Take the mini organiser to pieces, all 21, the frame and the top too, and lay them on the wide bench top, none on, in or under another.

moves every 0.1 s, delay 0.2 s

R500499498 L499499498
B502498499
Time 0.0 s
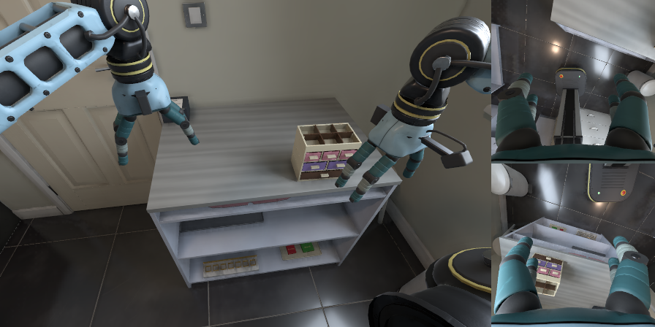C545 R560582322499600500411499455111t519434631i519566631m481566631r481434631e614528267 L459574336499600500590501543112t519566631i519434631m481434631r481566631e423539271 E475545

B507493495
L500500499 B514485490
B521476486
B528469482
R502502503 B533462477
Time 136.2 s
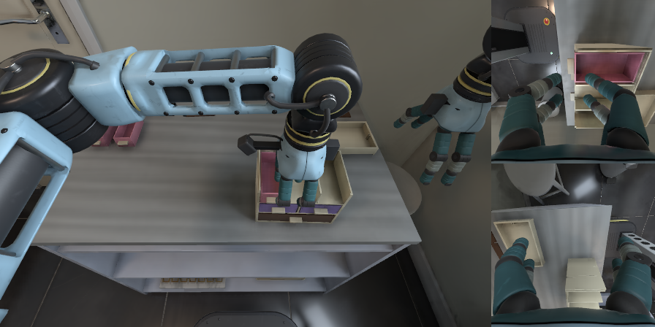C553 R582589324500600499497499400111t519429629i519571629m481571629r481429629e619552260 L517593306499600499504501600032t519524631i519476630m481476631r481524631e440545304 E500553

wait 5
L498500499
hold
hold
hold
hold
L499500499
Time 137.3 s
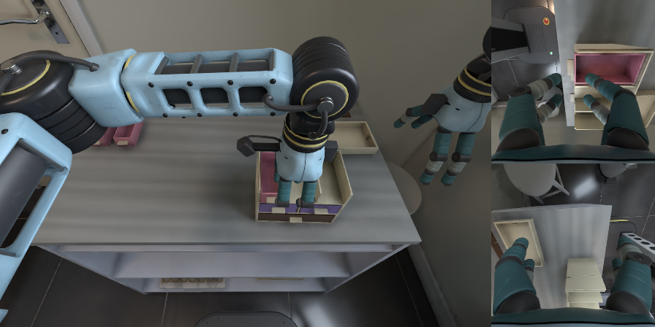C553 R582589324500600499497499400111t519429629i519571629m481571629r481429629e619552260 L516594306499600499504501600032t519524631i519476630m481476631r481524631e440545304 E500553

L499503499
L499505499
L499507498
L499507498
L499507498
L499507498
L499508498
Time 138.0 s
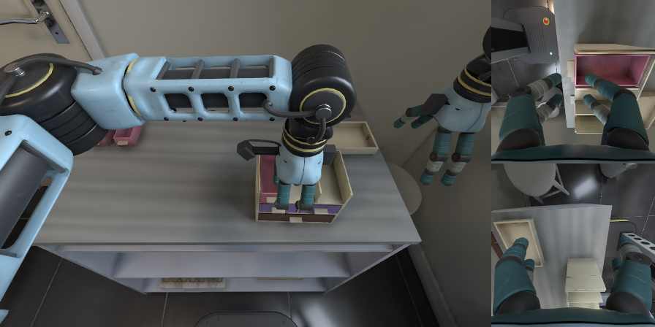C553 R582589324500600499497499400111t519429629i519571629m481571629r481429629e619552260 L516596305499600499504501600032t519524631i519476630m481476631r481524631e440546304 E500553

L499508498
L499508498
L499507498
L499507498
L499507498
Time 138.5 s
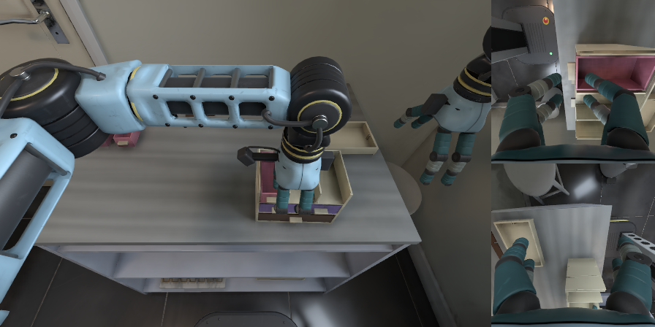C553 R582589324500600499497499400111t519429629i519571629m481571629r481429629e619552260 L516599305499600499504501600032t519524631i519476630m481476631r481524631e440548304 E500553

L499508498
L499506498
hold
hold
hold
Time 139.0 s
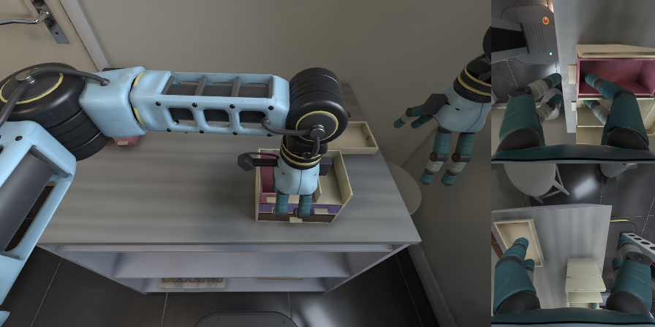C553 R582589324500600499497499400111t519429629i519571629m481571629r481429629e619552260 L516602305499600499504501600032t519524631i519476630m481476631r481524631e440549304 E500553

Lm500501500r500499500
Lt500496500i500504500m500505500r500496500
hold
Lr500496500
Lt500496500i500504500m500505500r500496500
Lt500496500m500505500r500496500
Li500503500r500496500
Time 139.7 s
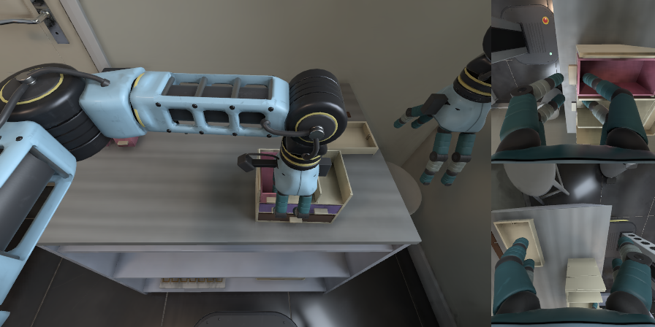C553 R582589324500600499497499400111t519429629i519571629m481571629r481429629e619552260 L516602305499600499504501600025t519521631i519479630m481480631r481521631e440549304 E500553

Lt500496500i500503500m500505500r500496500
Lt500496500i500503500m500505500r500496500
Li500503500r500496500
Lt500496500i500503500m500505500r500496500
Lt500496500i500503500m500505500r500496500
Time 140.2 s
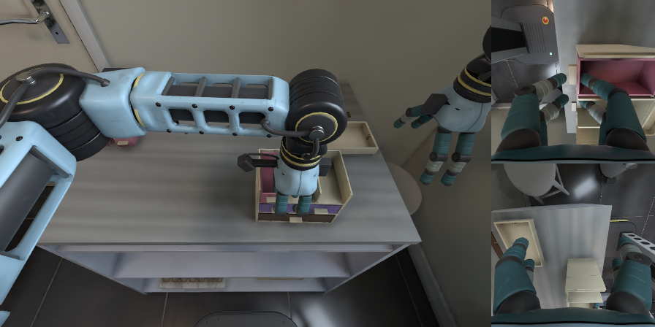C553 R582589324500600499497499400111t519429629i519571629m481571629r481429629e619552260 L516602305499600499504501600016t519515631i519483630m481486631r481516631e440549304 E500553

Lt500501500i500501500r500496500
Li500499500m500505500r500501500
L499500499t500499500i500501500m500501500r500500501
Lt500492498i500509497m500508496r500492497
Lt500487495i500518493m500515492r500483492
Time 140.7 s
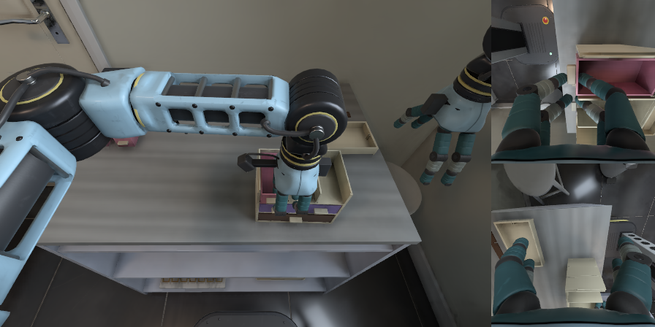C553 R582589324500600499497499400111t519429629i519571629m481571629r481429629e619552260 L516602305499600499504501600013t519514631i519484631m481492631r481511631e440549304 E500553

Lt500485493i500522489m500519488r500479488
Lm500517490r500482490
Li500522489m500517490r500482490
L499498499i500522490
L499496499
L499494499
L499492499
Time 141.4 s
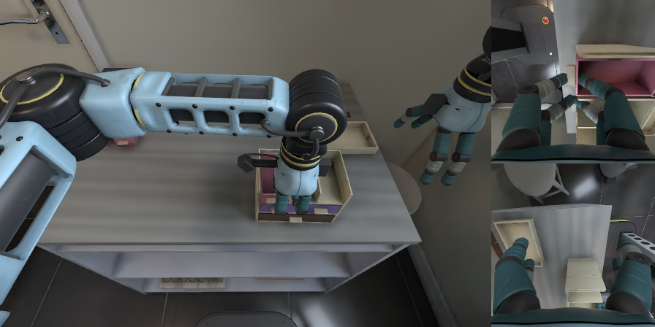C553 R582589324500600499497499400111t519429629i519571629m481571629r481429629e619552260 L516602305499600499504501600009t519511630i519486630m481497629r481507629e440549304 E500553

L499492499
L499492499
L499492499
L499492499
L499492499
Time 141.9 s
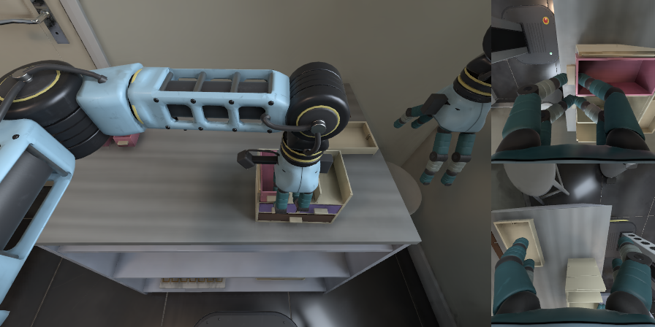C553 R582589324500600499497499400111t519429629i519571629m481571629r481429629e619552260 L516600305499600499504501600009t519511630i519486630m481497629r481507629e440548304 E500553

L499492499
hold
L499496498
hold
hold
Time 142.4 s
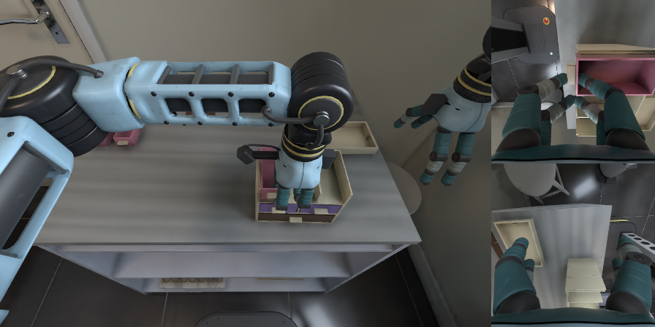C553 R582589324500600499497499400111t519429629i519571629m481571629r481429629e619552260 L516597305499600499504501600009t519511630i519486630m481497629r481507629e440547304 E500553

L499499499
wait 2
L499496499
L499491499
L499485499
L499480499
L498476500
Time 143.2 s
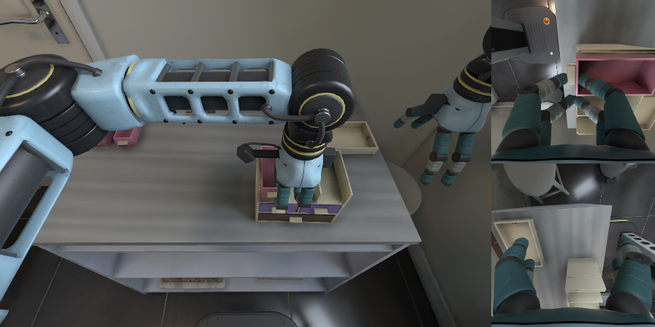C553 R582589324500600499497499400111t519429629i519571629m481571629r481429629e619552260 L516596305499600499504501600009t519511630i519486630m481497629r481507629e440546304 E500553

L498475500
L494477501
L487481503
L476488506
L465494510
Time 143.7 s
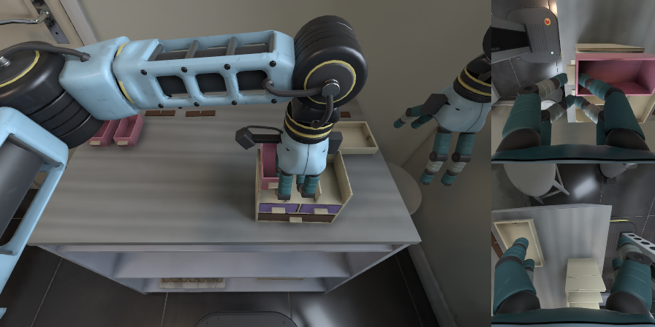C553 R582589324500600499497499400111t519429629i519571629m481571629r481429629e619552260 L516588305500600499504501600009t519511630i519486630m481497629r481507629e440542303 E500553

L454499514
L446502516
L442505518
L440506521
L441508525
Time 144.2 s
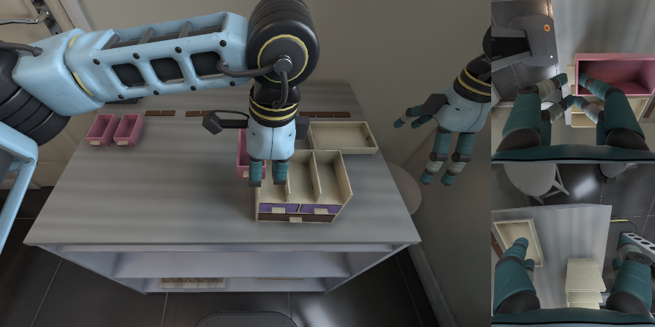C553 R582589324500600499497499400111t519429629i519571629m481571629r481429629e619552260 L503585309500600499504501600009t519511630i519486630m481497629r481507629e427542303 E500553

L442509528
L446511532
L449513537500499501500
L452515540
L453517542
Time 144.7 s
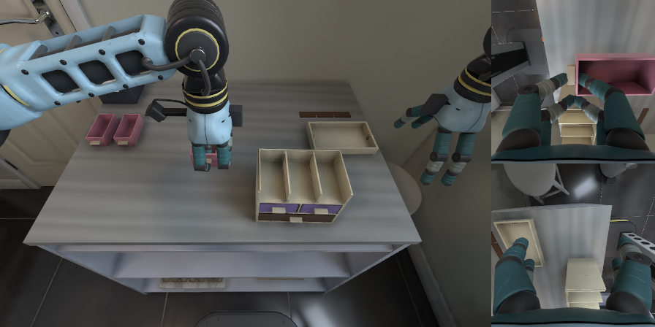C553 R582589324500600499497499400111t519429629i519571629m481571629r481429629e619552260 L481588319500600499504501600009t519511630i519486630m481497629r481507629e408546298 E500553

L454518543501499500500
L454518544501498500500
L454518544
L455517544
L455518544
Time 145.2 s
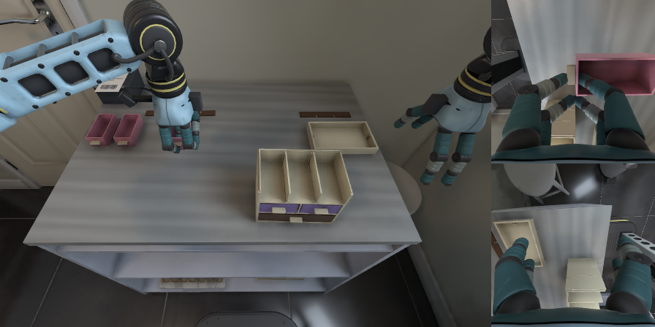C553 R582589324500600499497499400111t519429629i519571629m481571629r481429629e619552260 L464595335500600498502502600009t519511630i519486630m481497629r481507629e400550293 E500553

L456518543501499501500
L457518541
L460516538
L466515533502499501500
L473514526
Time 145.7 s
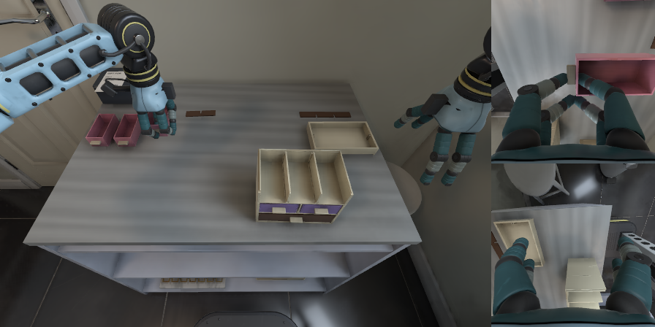C553 R582589324500600499497499400111t519429629i519571629m481571629r481429629e619552260 L447602352500600498501502600009t519511630i519486630m481497629r481507629e399553292 E500553

L480515520
L485516515
L489519511
L492521508
L494523505
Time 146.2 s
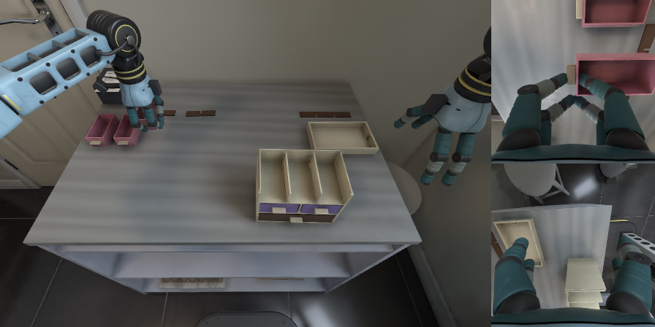C553 R582589324500600499497499400111t519429629i519571629m481571629r481429629e620552260 L436608363500600499500501600008t519511630i519486630m481497629r481507629e402555294 E500553

L496524502
L498525500
L499525499
L500524499
L500521499
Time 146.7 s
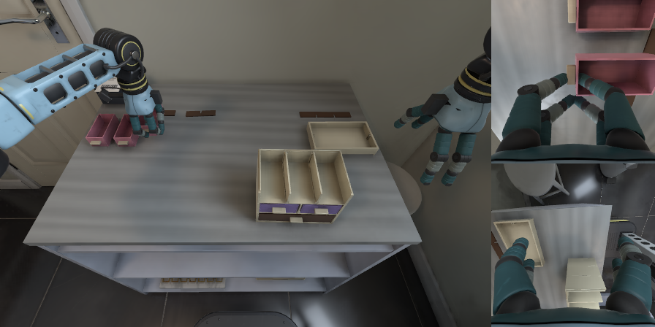C553 R582589324500600499497499400111t519429629i519571629m481571629r481429629e620552260 L434617365499600499500501600008t519511630i519486630m481497629r481507629e402558294 E500553

L500516499
hold
hold
hold
hold
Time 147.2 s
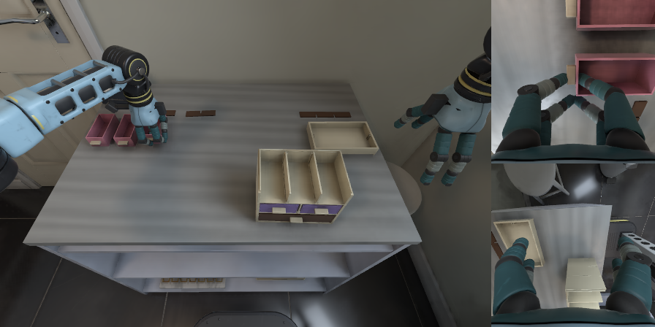C553 R582589324500600499497499400111t519429629i519571629m481571629r481429629e620552260 L434625365499600499500501600008t519511630i519486630m481497629r481507629e403561294 E500553

hold
L499500499
L499501499
L500503499
L500504499t500487495i500522489
L500504499
L499503499
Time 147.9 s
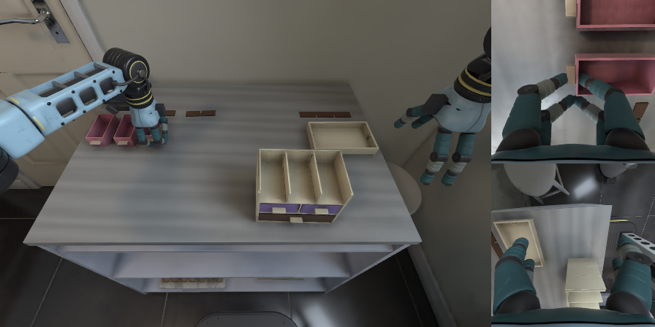C553 R582589324500600499497499400111t519429629i519571629m481571629r481429629e620552260 L434625365499600499500501600008t519511630i519486630m481497629r481507629e403561294 E500553

L499503499
L499503499
L499503499
L500504499
L500504499
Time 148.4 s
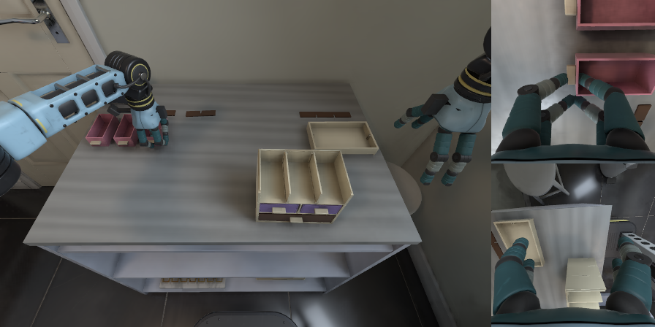C553 R582589324500600499497499400111t519429629i519571629m481571629r481429629e620552260 L434627365499600499500501600009t519511631i519486630m481497629r481507629e403562294 E500553

L500504498
L499499499
hold
hold
hold
hold
